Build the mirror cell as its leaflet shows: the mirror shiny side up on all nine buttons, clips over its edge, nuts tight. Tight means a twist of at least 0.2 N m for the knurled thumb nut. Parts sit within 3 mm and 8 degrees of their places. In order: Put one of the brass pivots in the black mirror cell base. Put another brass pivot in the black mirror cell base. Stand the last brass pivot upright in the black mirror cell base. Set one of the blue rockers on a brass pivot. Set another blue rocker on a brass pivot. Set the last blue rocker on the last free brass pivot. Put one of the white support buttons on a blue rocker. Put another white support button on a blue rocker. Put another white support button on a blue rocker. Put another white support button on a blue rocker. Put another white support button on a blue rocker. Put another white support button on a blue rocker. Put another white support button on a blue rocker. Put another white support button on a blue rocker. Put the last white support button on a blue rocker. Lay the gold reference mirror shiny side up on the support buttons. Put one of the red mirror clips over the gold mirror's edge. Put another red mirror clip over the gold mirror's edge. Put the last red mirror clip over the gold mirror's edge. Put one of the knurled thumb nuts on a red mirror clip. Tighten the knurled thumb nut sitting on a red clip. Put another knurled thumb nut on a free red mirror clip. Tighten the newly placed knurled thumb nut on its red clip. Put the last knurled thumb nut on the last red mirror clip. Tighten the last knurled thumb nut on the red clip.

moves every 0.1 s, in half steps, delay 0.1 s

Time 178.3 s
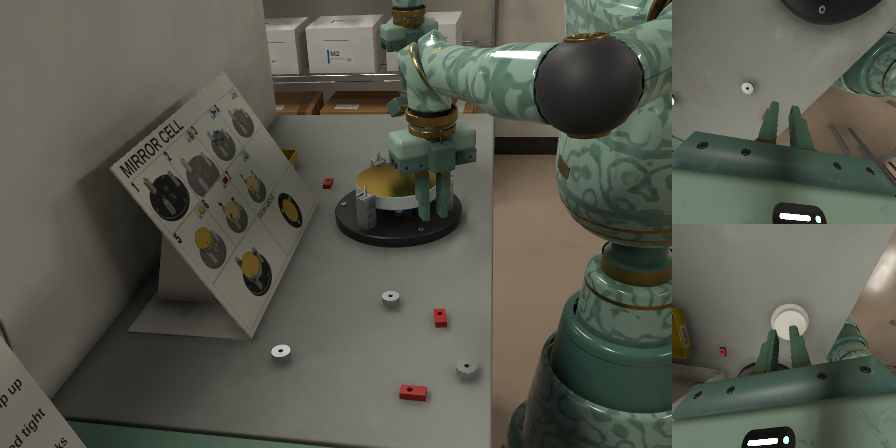C529 R530608601501600502596499528016e583559648 L527618467499600500596501527016e555552400

B500497513
hold
hold
hold
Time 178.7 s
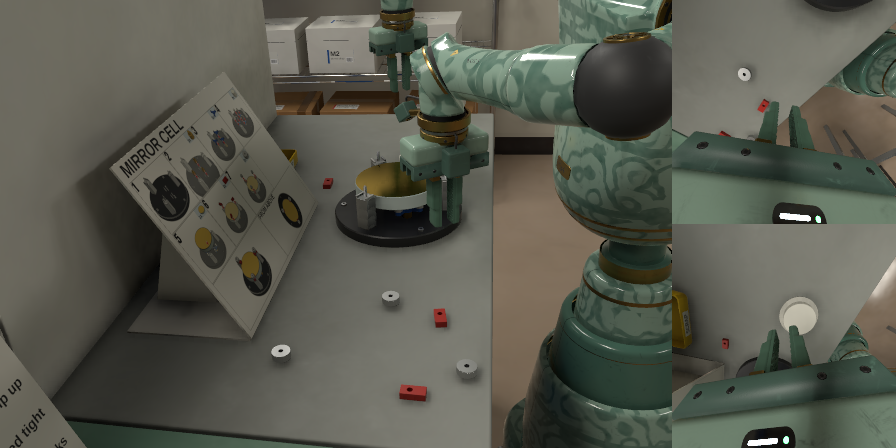C529 R525608597500600502594499533016e576559648 L529618464499600500595501532016e561552398

hold
hold
hold
hold
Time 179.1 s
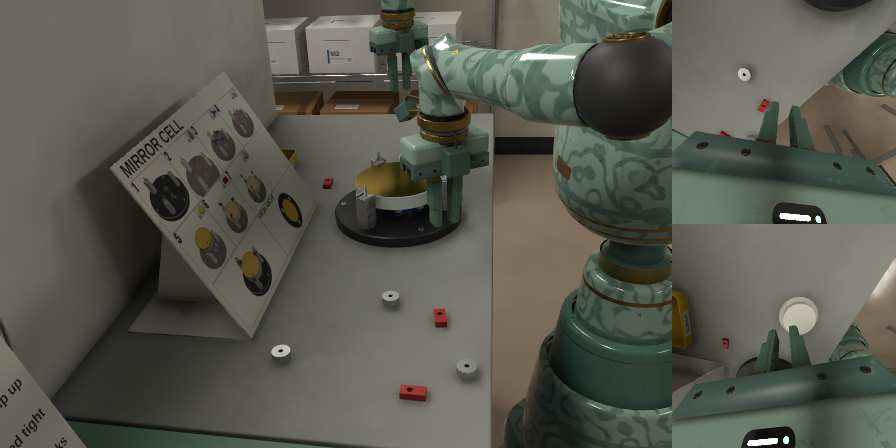C529 R525608597500600502594499533016e576559648 L529618464499600500595501532016e561552398

L497502487500494500504
L491506471500484500500
L483514444500470500500
L476522421500458500504
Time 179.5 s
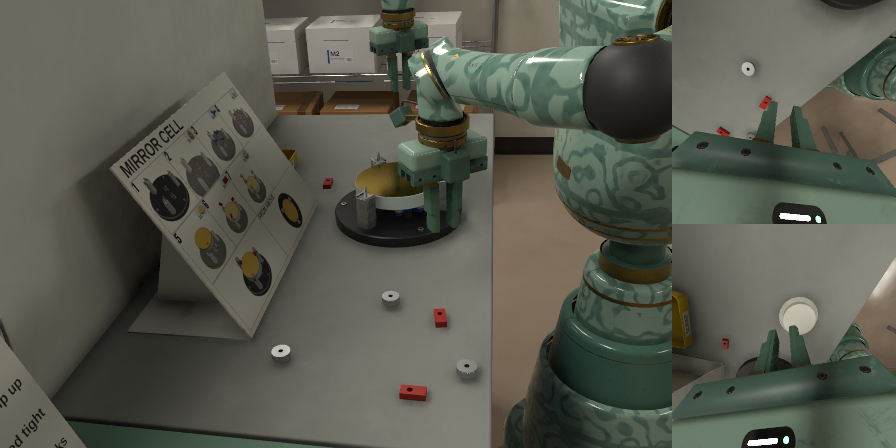C529 R525608597500600502594499533016e576559648 L528619460499600500592501539020e563552397

L470526398500446500500
L466528383500436500503
L464528377498434501500
L465528376498434501505
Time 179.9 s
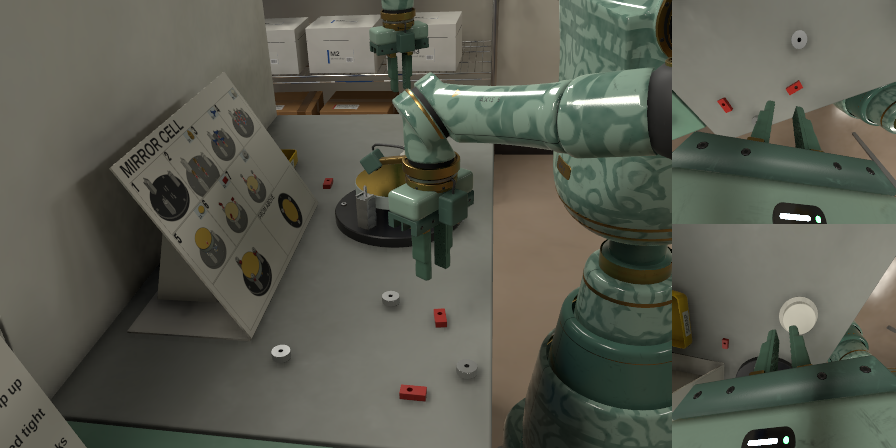C529 R525608597500600502594499533016e576559648 L521624438499600500569501572027e572555390

L467526385498436501500
L469528393498442501500
L475532417498454501500
L484536443498468501500
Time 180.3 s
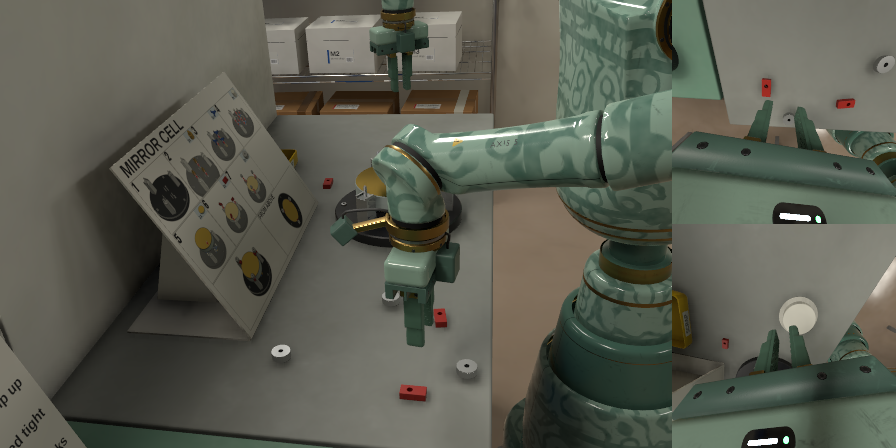C529 R525608597500600502594499533016e576559648 L513631414500600499531501595032e579558386

L489532470498484501500
L493528488
L497516497
hold
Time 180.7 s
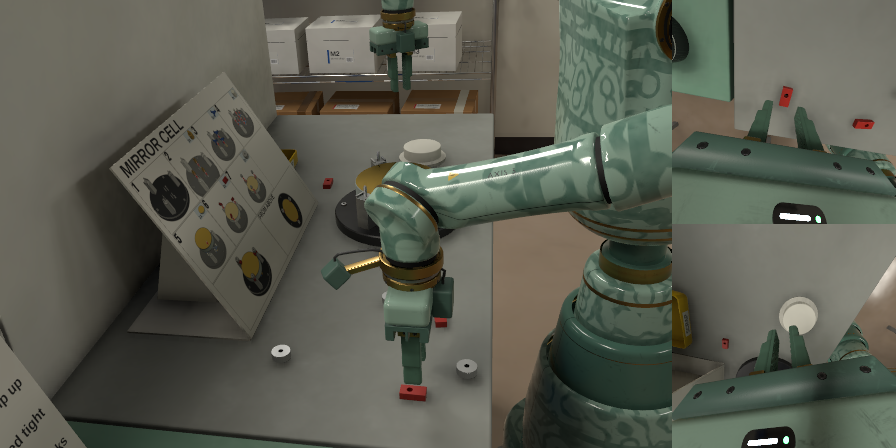C529 R525608597500600502594499533016e576559648 L511637408500600499521501598032e578560386

hold
L501498502
L501500502
L498508501
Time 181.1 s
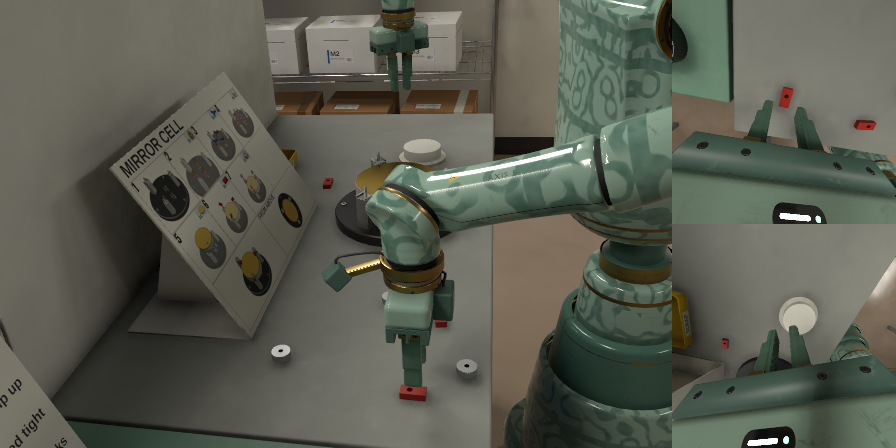C529 R525608597500600502594499533016e576559648 L511637408499600498521502598032e578561387

L497518503
L498528504
L500532503
L498530501
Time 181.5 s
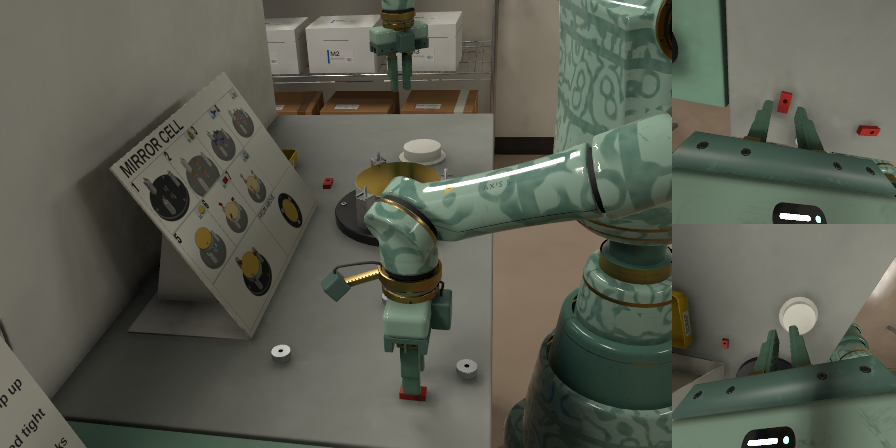C529 R525608597500600502594499533016e576559648 L511642408500600498521502598032e577562387

L500522500e491502505
L500510500501500502500
hold
L500500500
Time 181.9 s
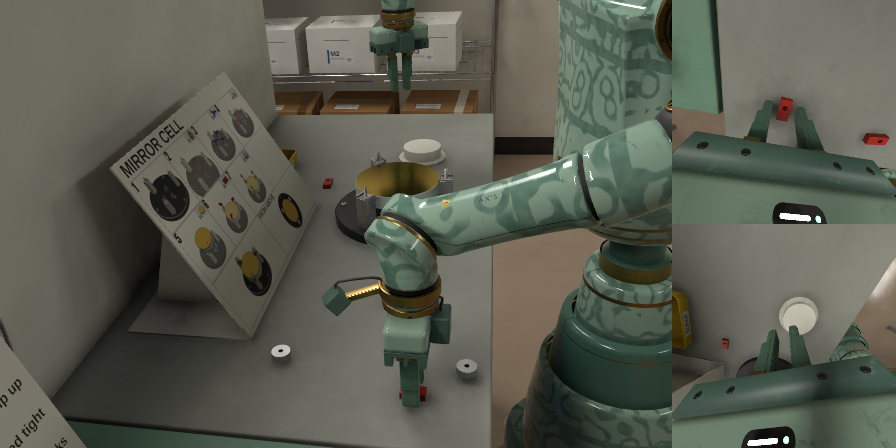C529 R525608597500600502594499533016e576559648 L510646408499600499521501598032e575563388

hold
L500500500500500500468
hold
hold
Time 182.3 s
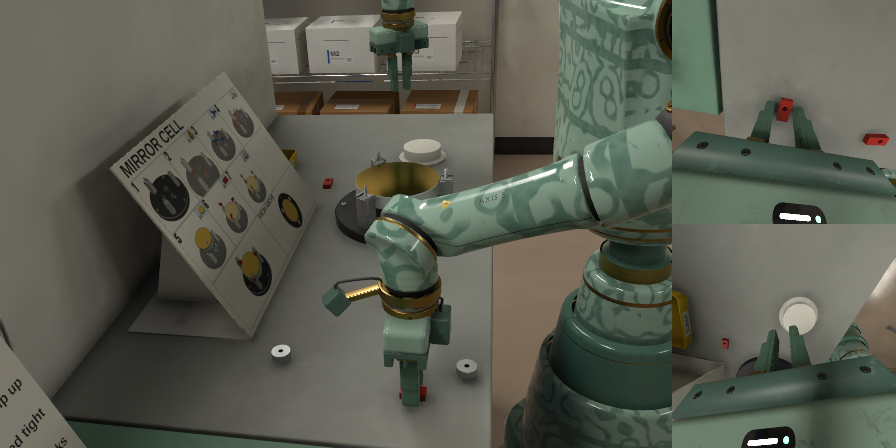C529 R525608597500600502594499533016e576559648 L510646408499600499521501598015e575563388

hold
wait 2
L501486502
L502472506500498500500
L499458527500492500500
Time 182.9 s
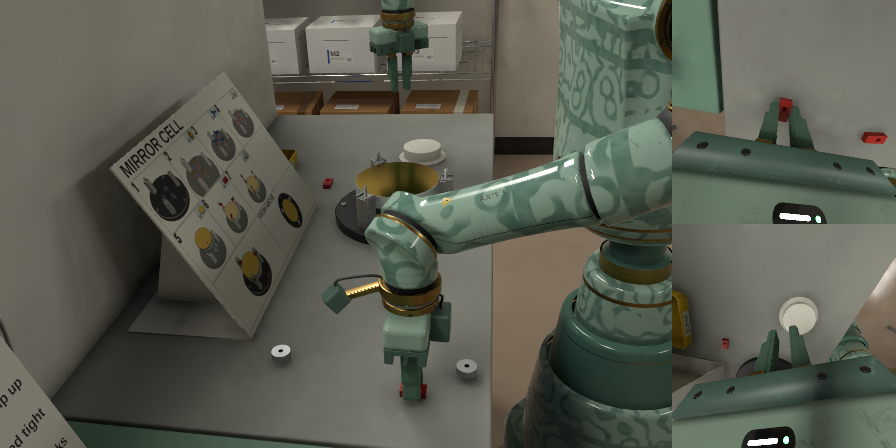C529 R525608597500600502594499533016e576559648 L510644409499600499521501598015e576563388

L496452558500482500500
L493454592500472500500
L492462616502466499500
L491468624502464499500
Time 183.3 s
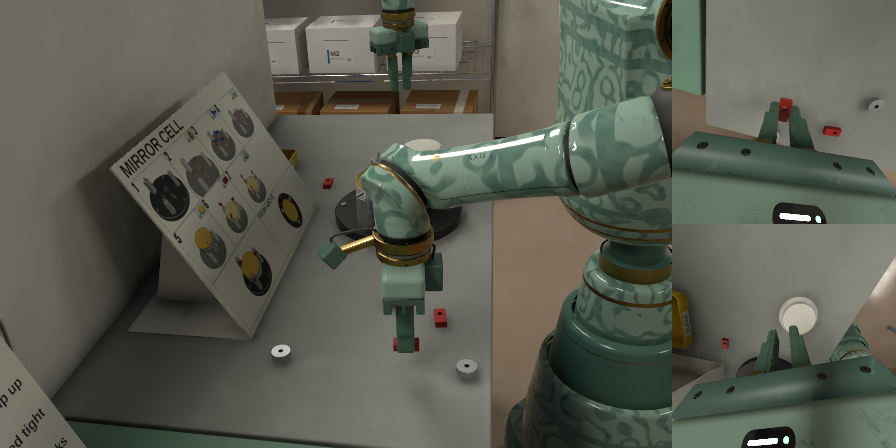C529 R525608597500600502594499533016e576559648 L509635422499600498506502600015e573559389

L491468624502462499500
L491468624502462499500e435472556
L490470623500462500500e434468565
L488468624500462500500
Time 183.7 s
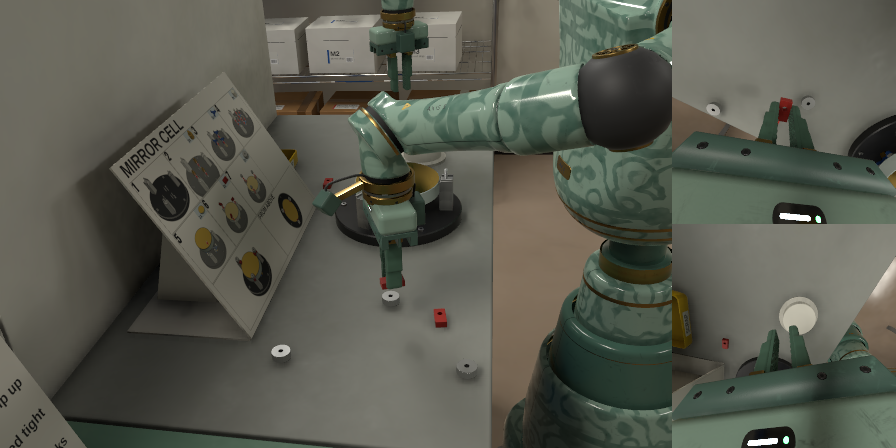C529 R525608597500600502594499533016e576559648 L507629448500600499479501598015e561555399

L488466624500462500500
L488464627503462500500
L489468625501462502500
L492468626501462502500
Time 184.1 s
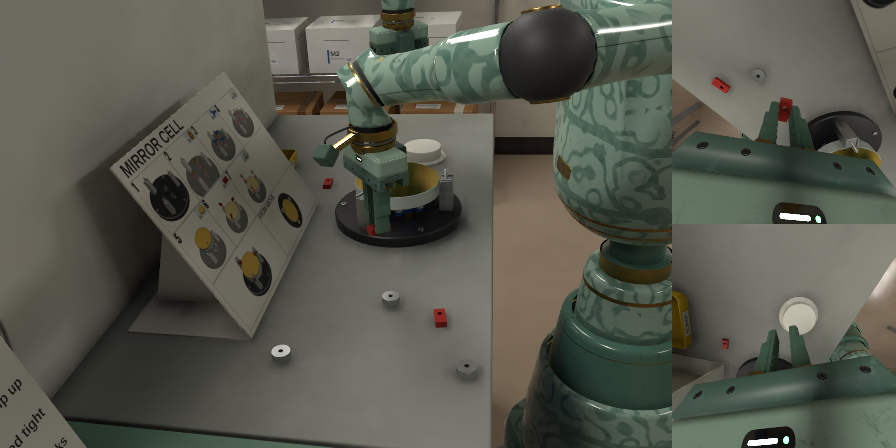C529 R525608597500600502594499533016e576559648 L505622474501600498453502588015e548548415

L493466627501462502500
L493468617501466502500
L493476604501470502500
L493494576503476500500
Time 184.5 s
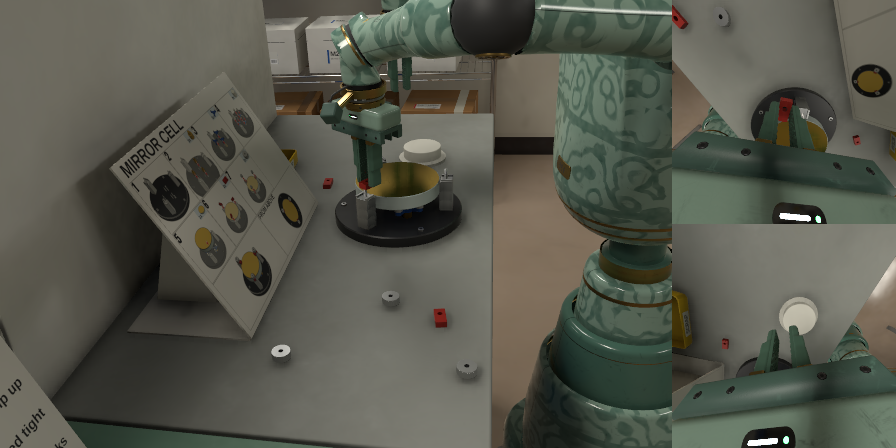C529 R525608597500600502594499533016e576559648 L503616499500600498432502573015e540542437

L495512551503484500500
L499524524500492500500
L501522507
L503514500
